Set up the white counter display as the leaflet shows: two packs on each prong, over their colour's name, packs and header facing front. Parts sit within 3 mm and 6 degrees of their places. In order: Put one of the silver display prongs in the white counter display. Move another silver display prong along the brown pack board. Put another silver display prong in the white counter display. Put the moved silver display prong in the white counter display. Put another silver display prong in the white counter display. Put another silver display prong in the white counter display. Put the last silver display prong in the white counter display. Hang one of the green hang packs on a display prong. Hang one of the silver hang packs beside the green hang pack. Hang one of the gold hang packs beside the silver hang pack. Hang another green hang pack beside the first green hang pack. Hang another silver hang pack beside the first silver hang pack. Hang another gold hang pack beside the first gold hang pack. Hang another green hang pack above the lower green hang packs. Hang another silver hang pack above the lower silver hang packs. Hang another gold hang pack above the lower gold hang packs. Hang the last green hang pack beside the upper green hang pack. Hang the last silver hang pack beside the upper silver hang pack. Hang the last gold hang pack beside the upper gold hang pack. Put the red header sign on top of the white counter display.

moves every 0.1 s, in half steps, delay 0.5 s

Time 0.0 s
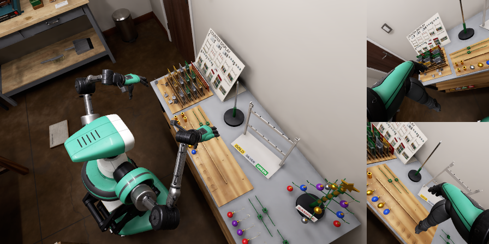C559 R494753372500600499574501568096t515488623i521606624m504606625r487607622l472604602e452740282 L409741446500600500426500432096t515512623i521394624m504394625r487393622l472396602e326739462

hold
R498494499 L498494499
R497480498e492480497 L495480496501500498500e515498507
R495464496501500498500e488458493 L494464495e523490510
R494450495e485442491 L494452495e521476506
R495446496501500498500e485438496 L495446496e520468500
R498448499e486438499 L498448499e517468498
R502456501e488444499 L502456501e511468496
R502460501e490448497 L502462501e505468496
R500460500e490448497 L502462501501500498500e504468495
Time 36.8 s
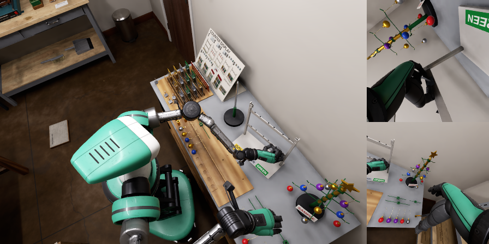C559 R537718276499600500599501512096t515488623i521606624m504606625r487607622l472604602e443694231 L589789368576510564435500576009t518470607i518437608m506455563r490457556l478459551e480748409

Lm500500501r500500501l501500501
Lm500501502r500501502
Lt500496498r500501502l501501502
Lm500501502r500501502
Lt500498499i500503499m500500501r500500501
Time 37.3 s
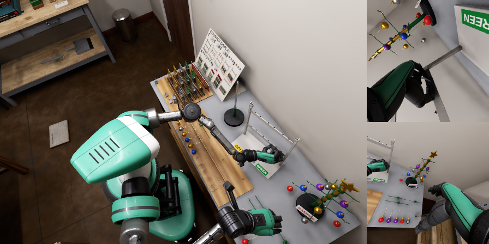C559 R537718276500600500599500512096t515488623i521606624m504606625r487607622l472604602e443694231 L589789368576510564435501576009t518470607i518437608m506455563r490457556l478459551e480748409

Lt500499500i500501500m500499499r500499499l500499499
Lt500501500i500499500
Lt500502500i500498500r500500499
Lt500503500i500497499
L500498500501500499500t500503500i500497500
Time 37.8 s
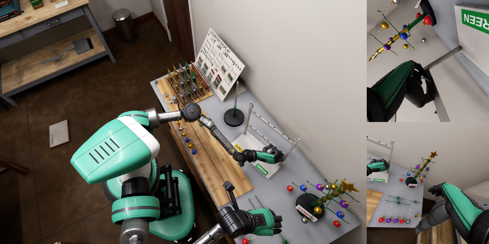C559 R537718276500600500599500512096t515488623i521606624m504606625r487607622l472604602e443694231 L589789368576510564435501576009t518470607i518437608m506456566r490458559l479460553e480748409

Lt499504500i499494500m500501503r500500502l500501502
Lm500501505r500502503l500502503
Lm500500506r500503504l500501502
Lm500500506r500502504l500500502
L497500500r500501503
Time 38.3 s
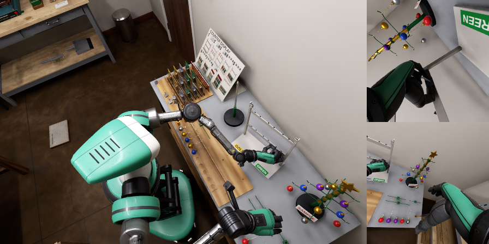C559 R537718276499600500599501512096t515488623i521606624m504606625r487607622l472604602e443694231 L589790368576509564436500577014t518474607i518434608m506455565r490458558l478459552e480748409

L493498496m500501503r500500502l500500502
L488498490i500501500r500500502
L482496484m500500501l500500502
L482496484e500490500
L489498491r500499501l501501502
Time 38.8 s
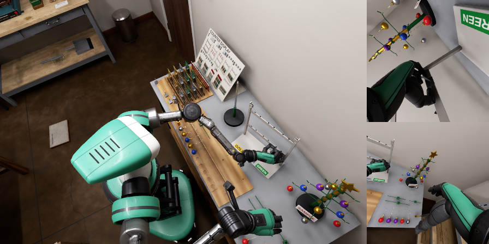C559 R537718276499600500599501512096t515488623i521606624m504606625r487607622l472604602e443694231 L589790368576509564436500577018t517476607i517429608m506456573r490461563l478460556e480748409

Ll501501502
hold
hold
hold
L490498493
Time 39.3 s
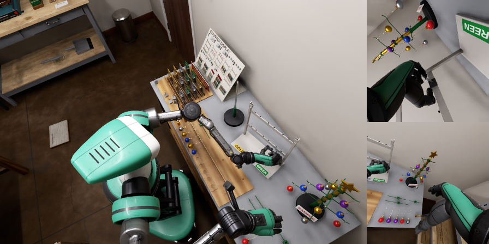C559 R537718276500600500599501512096t515488623i521606624m504606625r487607622l472604602e443694231 L585789365576509564436501577018t517476607i517430608m506456574r490460565l478460558e480747409

L481496485
L474496478
L470496474
L474496478
L482496487
L492498494
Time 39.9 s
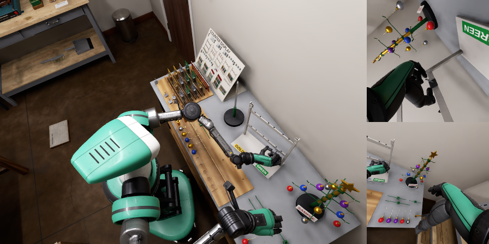C559 R537718276499600500599501512096t515488623i521606624m504606625r487607622l472604602e443694231 L584789364576509564436500577018t517476607i517430608m506456574r490460566l479461560e480747409

hold
hold
Lt501500501i500499502
Lt501505508i498492510
Lt501518516i498479516
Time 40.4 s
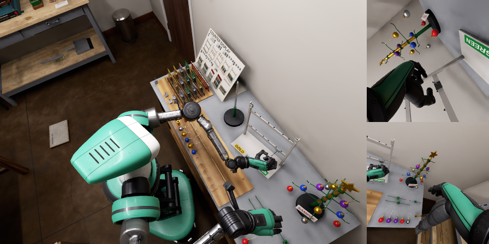C559 R537718276499600500599501512096t515488623i521606624m504606625r487607622l472604602e443694231 L578788359576509564436500576018t517476607i517430608m506456574r490460566l479461560e480746409

Lt500529515i499472513
Lt498528507i500478505
Lt498518500i501488500
Lt498508499i500494499
hold
hold
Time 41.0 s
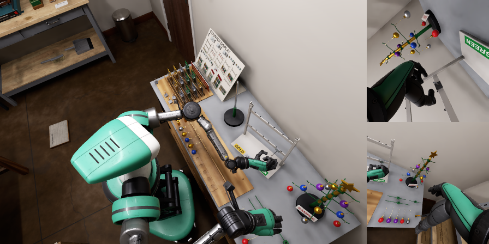C559 R537718276499600500599501512096t515488623i521606624m504606625r487607622l472604602e443694231 L578788359576509564436500576046t518494623i515408624m506456574r490460566l479461560e480746409

hold
L492498494t500495501i500505501
L482498487t500490501i500511501
L472494482499500501500t500485501i500512501e501488499
L462492486497500506500t500487500i500513500
L446490501494500508500t500488500i500514500
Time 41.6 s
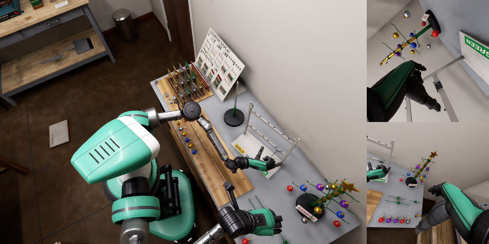C559 R537718276499600500599501512096t515488623i521606624m504606625r487607622l472604602e443694231 L578788359576509564436500576071t515512623i515394624m506456574r490460566l479461560e480746409

L434494523490500510500t500488500i500513500
L429498550488500511500t500487500i500513500
L428498570488498514500t500489500i500512500e463478587
L428500581487498515500t500491500i500512500e453476590
L429502585485498517500t500492500i500510500e440480594
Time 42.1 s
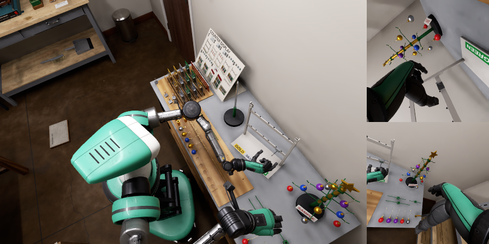C559 R537718276499600500599501512096t515488623i521606624m504606625r487607622l472604602e443694231 L571787356576512564436500577046t515495624i515411625m506456574r490460566l479461560e479744413

L432504586487498518500t500491500i500504500e431486593
L434502587485498519500t500497500i500503500e419486589
L434504587484498521500t500496500e408490586
L435502588482498519500t500497499i500505499m500500499e397494577
L434504587482500519500t500498500i500501500m500500499e385496570
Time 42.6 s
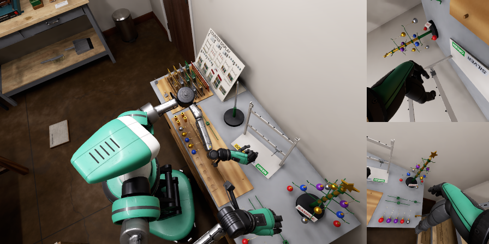C559 R537718276499600500599501512096t515488623i521606624m504606625r487607622l472604602e443694231 L551788372574528561436501577020t515479625i515431625m506456574r490460566l479461560e468739436

L434504587482500522500t500496499i500504499
L432504586482498522500t500491498i501508498m500500498r500500497l500500498
L431502584481498521500t500501500i500499500m500500501r500500501l501500500
L429502583481500521500t500503501r500500501l500500501
L428502581481500521500l500500501
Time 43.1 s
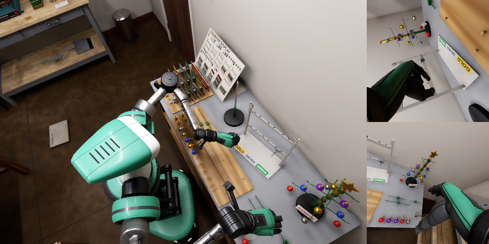C559 R537718276499600500599501512096t515488623i521606624m504606625r487607622l472604602e443694231 L533789395567549556435501576009t515471624i515437625m506456574r490460566l479461560e442736459

L427502580481500521500
L427500577484500521500e380538478
L424502577484500521500e396534468
L423502575481500521500e404526464
L420502575482498519500e416520461
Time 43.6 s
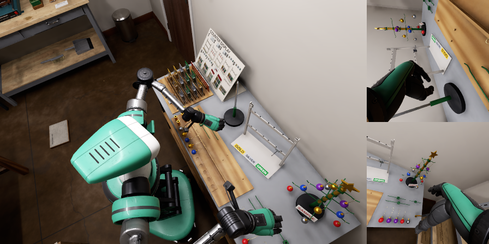C559 R537718276499600500599501512096t515488623i521606624m504606625r487607622l472604602e443694231 L512791420553572545435501576008t515470624i516437625m506456574r490460566l479461560e404743467

L418502574484498521500e431522461
L417502572484500521500e443520463
L418502571482500519500e452516466
L417502569484500518500e463514469
L414502569485500519500e471508475
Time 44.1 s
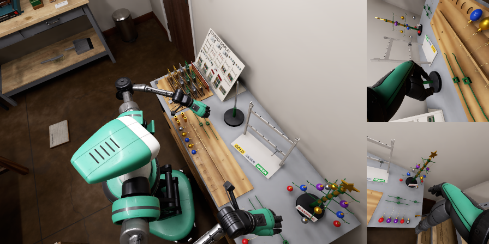C559 R537718276499600500599501512096t515488623i521606624m504606625r487607622l472604602e443695231 L493792438540585533435501576009t515471624i516437625m506456575r490460566l479461560e375751458

L414504569485500519500e475504479
L414508569487500518500
L414508569488500517500
L414510567490498515500
L419516562488498514500
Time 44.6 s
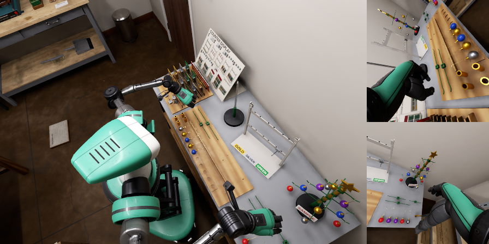C559 R537718276500600500599500512096t515488623i521606624m504606625r487607622l472604602e443694231 L468793458524595518435501576009t515471624i516437625m506456575r490460566l479461560e363755449

L429522556490500512500e500500497
L448530544494500511500
L465534530495500510500
L482530516496500507500
L493520507
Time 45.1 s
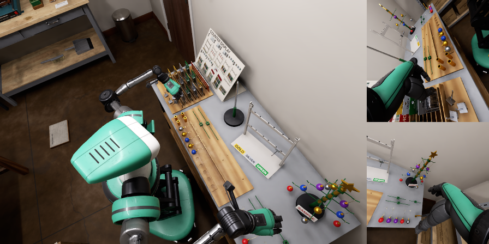C559 R537718276499600500599501512096t515488623i521606624m504606625r487607622l472604602e443694231 L447795474511599508434501575009t515471624i516437625m506456575r490460566l479461560e358754445

L499510501
hold
hold
hold
hold
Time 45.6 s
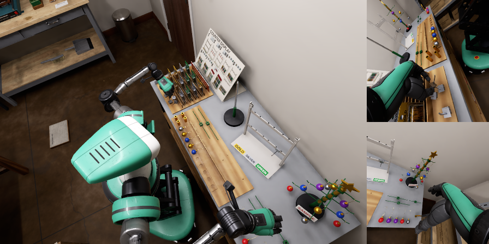C559 R537718276500600500599500512096t515488623i521606624m504606625r487607622l472604602e443695231 L436803482504600502434501575009t515471624i516437625m506456575r490460566l479461560e359755446

L500510503
L501520504
L503522503
L501522501
L501518501
L500512500
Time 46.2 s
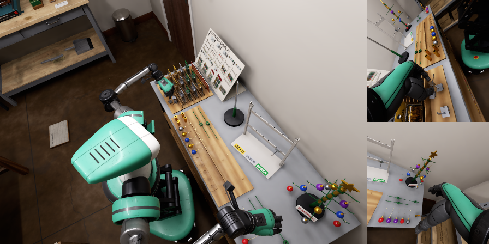C559 R537718276500600500599501512096t515488623i521606624m504606625r487607622l472604602e443695231 L436804482504600502434501575009t515471624i516437625m506456575r490460566l479461560e359755446

L500506500
hold
hold
hold
hold
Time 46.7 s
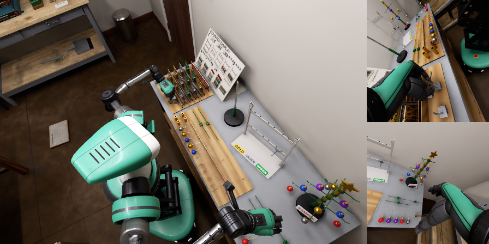C559 R537718276500600500599501512096t515488623i521606624m504606625r487607622l472604602e443695231 L436810483504600502434501575009t515471624i516437625m506456575r490460566l479461560e360755447

L500500500499500501500t500494500i500503501
hold
Lt500494500i500505500
Lt500495500i501507500
Lt500495500
Lt500495500i501506500
Lt500495500i501506499
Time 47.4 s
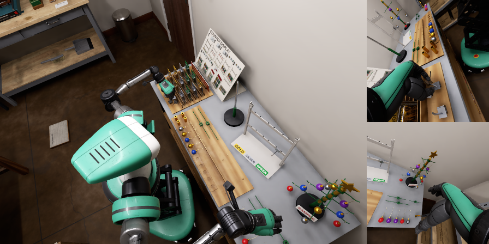C559 R537718276500600500599501512096t515488623i521606624m504606625r487607622l472604602e443695231 L436810483503600502434501575006t515468625i516438626m506456574r490460566l479461560e360755447

Lt500497499i500505498m500500499
Lt500495498i500506498m500500497r500500497l500500498
Li501504498
Lt501495498m500500497r500500497l501500497
Lt501496498m500500497r500500498
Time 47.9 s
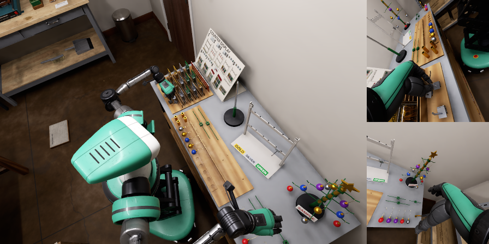C559 R537718276500600500599501512096t515488623i521606624m504606625r487607622l472604602e443695231 L436810483503600502434501575000t515461625i516444627m506456574r490460566l479461560e360755447

hold
Li500505499m500500498r500499498l500499498
hold
hold
hold
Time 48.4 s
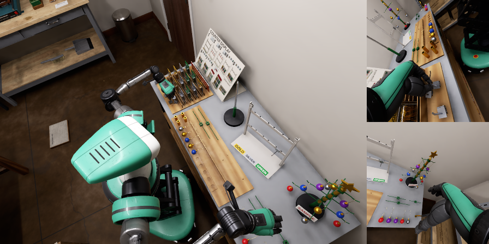C559 R537718276500600500599501512096t515488623i521606624m504606625r487607622l472604602e443695231 L436810483503600502434501575000t515461624i517446626m506456570r490460563l479461557e360755447

L500496500
L500490500
L499480499
L499474499500498500500
L499474501500492500500
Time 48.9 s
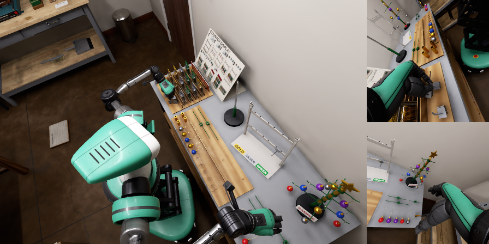C559 R537718276500600500599501512096t515488623i521606624m504606625r487607622l472604602e443695231 L436810483503600502434501575000t515461624i516446626m506456568r491459561l479460555e360755447

L500478503500486500500
L497478506500478500500
L495474510500470500500
L495474513500466500500e482504481
L495476515500464500500
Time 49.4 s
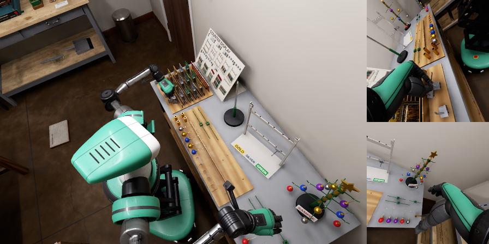C559 R537718276500600500599501512096t515488623i521606624m504606625r487607622l472604602e443695231 L436806483503600502433501574000t515461624i516446626m506456568r491459561l479460555e359754447

L495478518500464500500
L494482520500464500500
L492484521500462500500
L492486521500462500500
L492486521500464500500
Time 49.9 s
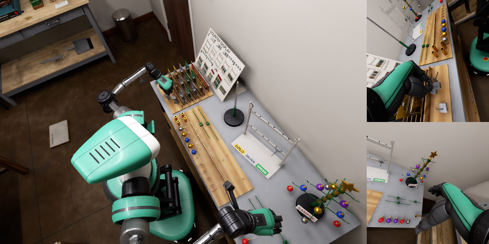C559 R537718276500600500599501512096t515488623i521606624m504606625r487607622l472604602e443694231 L435800485502600503417501555000t515461624i516446626m506456568r491459561l479460555e355754442

L492488521500464500500
L492490521500464500500e486500483
L491490522501464499500
L491492522501462499500
L492494521501462501500
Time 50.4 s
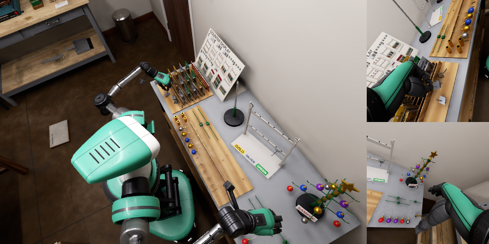C559 R537718276499600500599501512096t515488623i521606624m504606625r487607622l472604602e443694231 L434795491501600503403500523000t515461624i516446626m506456568r491459561l479460555e351752438

L492496521500464500500
L491498520500464500500
L491498520500464500500
L491500520500464500500
L490502518500464500500e493486493
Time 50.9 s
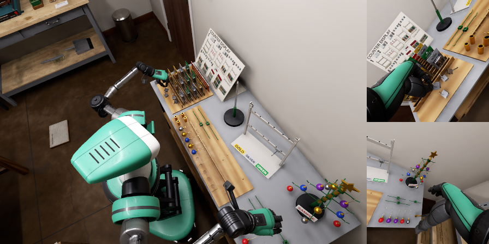C559 R537718276500600500599501512096t515488623i521606624m504606625r487607622l472604602e443694231 L431793497500600504401501488000t515461624i516446626m506456568r491459561l479460555e348750435

L488504517501462501500e495486494
L488504517501462501500e496484496
L488506517500464500500e497484497
L490508515500464500500e500490500
L490510515500462500500
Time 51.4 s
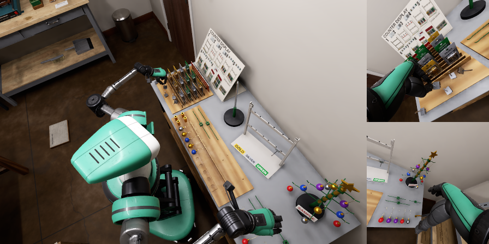C559 R537718276500600500599501512096t515488623i521606624m504606625r487607622l472604602e443694231 L429793503499600503412501452000t515461624i516446626m506456568r491459561l479460555e346746433

L490510515500462500500
L490510515500464500500
L488512514500464500500
L490514512501462501500e504506507
L490516512501462501500
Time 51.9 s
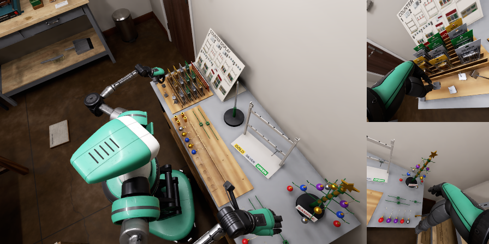C559 R537718276499600500599501512096t515488623i521606624m504606625r487607622l472604602e443694231 L426794507498600503432501427000t515461624i516446626m506456568r491459561l479460555e346742432

L491516511500464500500
L490518510500464500500
L491520508500464500500
L491518508500466500500
L493518507499468501500
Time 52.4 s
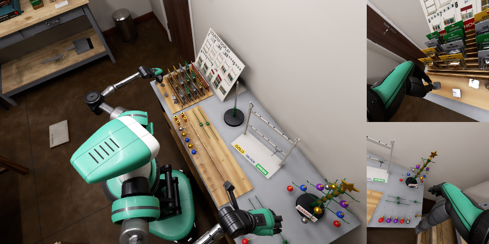C559 R537718276500600500599501512096t515488623i521606624m504606625r487607622l472604602e443694231 L423798511497600503461501408000t515461624i516446626m506456568r491459561l479460555e347742434

L496516504499474501500
L500514503501480501500e512512513
L499510501501486501500
L500504500500492500500
L500500500
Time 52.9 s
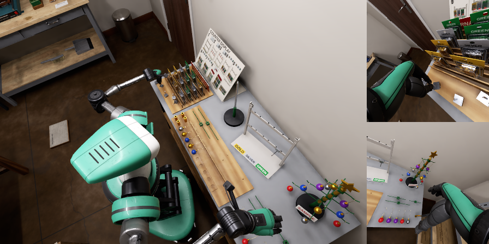C559 R537718276500600500599500512096t515488623i521606624m504606625r487607622l472604602e443694231 L420803513497600501493501400000t515461624i516446626m506456568r491459561l479460555e350743439

hold
hold
hold
hold
L499506496
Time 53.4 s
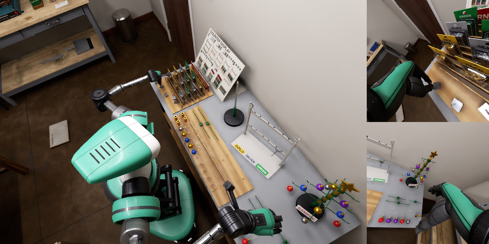C559 R537718276500600500599501512096t515488623i521606624m504606625r487607622l472604602e443695231 L420806514496600501508501400000t515461624i516446626m506456568r491459561l479460555e352745441

L497512494501500501500
L496514496
L499514499
L500512500
L500510500
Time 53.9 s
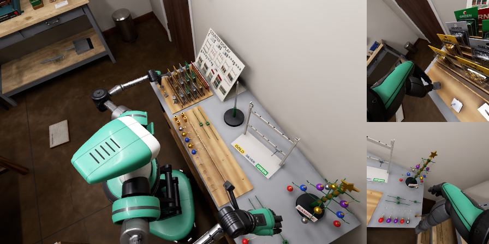C559 R537718276499600500599501512096t515488623i521606624m504606625r487607622l472604602e443695231 L420806514496600501508501400000t515461624i516446626m506456568r491459561l479460555e352745441

L500506500
L500502500
hold
hold
Lt500498500i500502499
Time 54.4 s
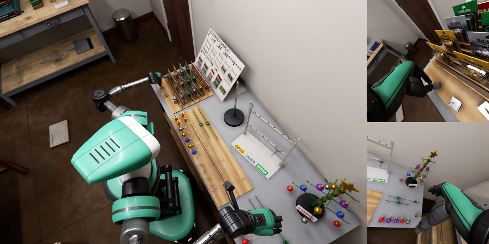C559 R537718276499600500599501512096t515488623i521606624m504606625r487607622l472604602e443695231 L419810513495600501508502400000t515461624i516446626m506456568r491459561l479460555e352745441

Lt499500500i500501500
Lt500501500i500499500
Lt500502500i500498500
Lt501502500i500498500
Lt500503500i499497500
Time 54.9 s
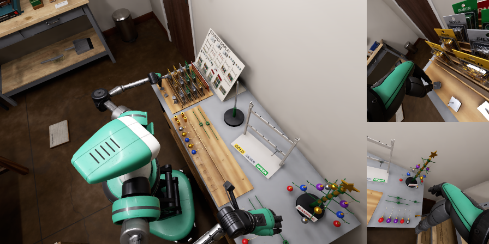C559 R537718276500600500599501512096t515488623i521606624m504606625r487607622l472604602e443695231 L419810513495600501508502400000t515462624i516446626m506456568r491459561l479460555e352745441

Lt500508500i499491500m500500502r500500502l500500502
Lt500506500m500501503
Lm500501503
Lm500500502r499500502l500500502
Lt500501500i500500499m500500502
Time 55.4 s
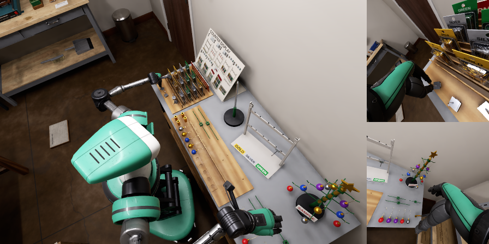C559 R537718276500600500599501512096t515488623i521606624m504606625r487607622l472604602e443695231 L419810513495600501508502400000t515464624i516443626m506456568r491459561l479460555e352745441

Lm500500502r500500502
L500496500m500500502r500500502l500501501
L500490500
L500482500r500501501
L500472500l501500501
L500470500
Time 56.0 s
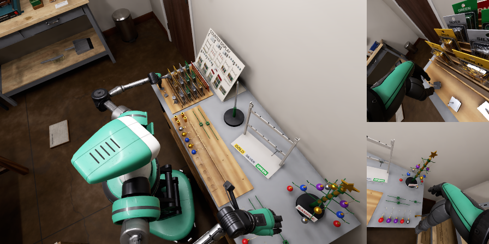C559 R537718276500600500599501512096t515488623i521606624m504606625r487607622l472604602e443695231 L419810513495600501508502400008t515470624i516436625m506457573r490459564l478460558e352745441

L501472499
L501480499
hold
hold
hold
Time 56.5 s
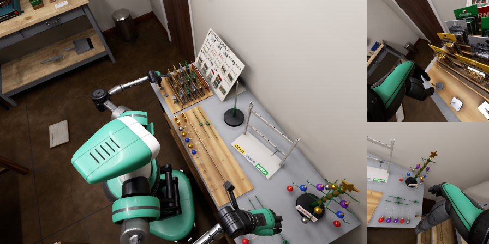C559 R537718276500600500599501512096t515488623i521606624m504606625r487607622l472604602e443695231 L419805513495600502508502400009t515471624i516436625m506457574r490460566l479461560e352744440

Lt500501500i499498501
Lt500510502i499487503
Lt500524502i499473502
Lt500535499i500466498
Lt500531497i501473496
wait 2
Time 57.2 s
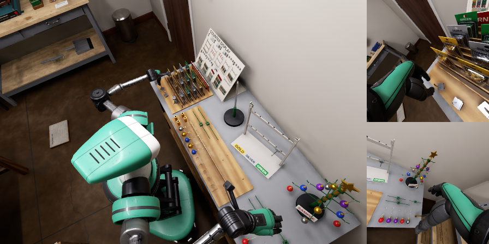C559 R537718276500600500599501512096t515488623i521606624m504606625r487607622l472604602e443695231 L420803513495600501508502400014t515473625i515432627m506457574r490460566l479461560e352744440

hold
Li500499500
L499496501501498499500t500495501i500505501
L496488504500496497500t500490501i500511501
L487486509500492494500t500487501i500512501
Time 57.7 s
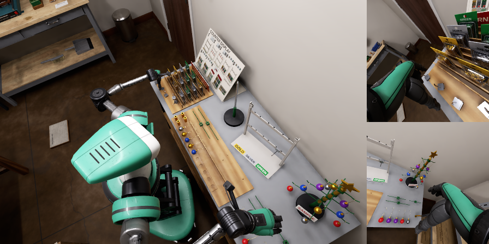C559 R537718276500600500599501512096t515488623i521606624m504606625r487607622l472604602e443695231 L420803513495600501508502400071t515512623i515395624m506457574r490460566l479461560e352744440

L472488520502486490500t500489499i500509499e492514488
L459498533503478486500t500489493i500509490
L449512542503472483500t500488485i500511484
L449528545503472483500t501490484i501510484
L456540541503472483500t501491489i501509491
L472548532503476486500t501489495i501509497
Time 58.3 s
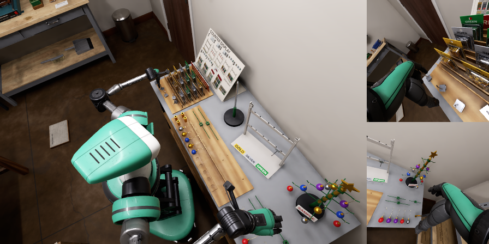C559 R537718276499600500599501512096t515488623i521606624m504606625r487607622l472604602e443695231 L417800515500600502514502401050t515498624i515409626m506457574r490460566l479461560e351745439

L487552521503482489500t500497499i500501499m500500499r500500499l500500499
L495544513503488494500t500499500i500501500m500499500r500499500l500501500e507508507
L500528506503492497500t500499500i500503500r500500501l500501500e505494509
L501514501501496499500r500500501l500500501e501490504
L501506499t500497499l500499500e503492506
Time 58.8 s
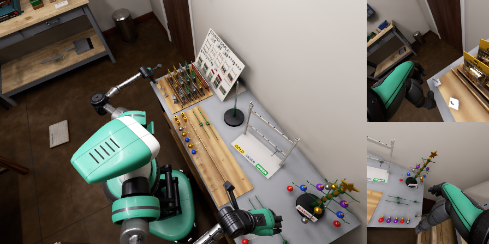C559 R537718276499600500599501512096t515488623i521606624m504606625r487607622l472604602e443694231 L406808526514599506538500408024t516481607i516427608m506457574r490460566l479461560e350750437

Li500502499m500501499r500500499l500499499e500498500
Li500499500m500501500l501500500
Li500501500l501500500
Li500499500
hold
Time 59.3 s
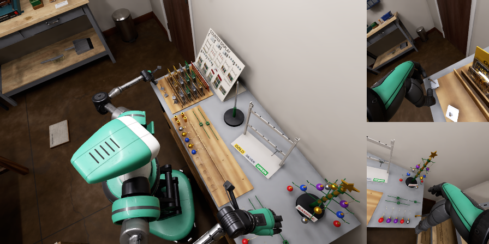C559 R537718276499600500599501512096t515488623i521606624m504606625r487607622l472604602e443694231 L405816528517598509544500410019t516478607i517431608m506456574r490460566l478461560e351750439

Li500499500
hold
L501504501500502500500
L500512503499506501500
L500518506500510503500
L500522506500510503500e504490507
L500520503499508501500e504486507
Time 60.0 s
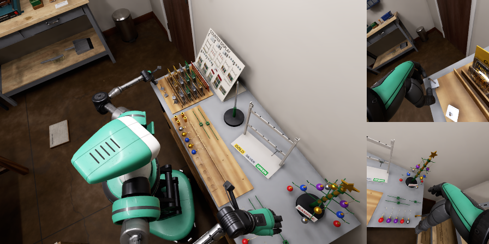C559 R537718276500600500599500512096t515488623i521606624m504606625r487607622l472604602e443695231 L405816528517598509544500410017t516476606i517430607m506457574r490460566l479461560e351750439

L501518501e505486509
L501516501500502500500e505490509
L501510501
L500506500
L500504500
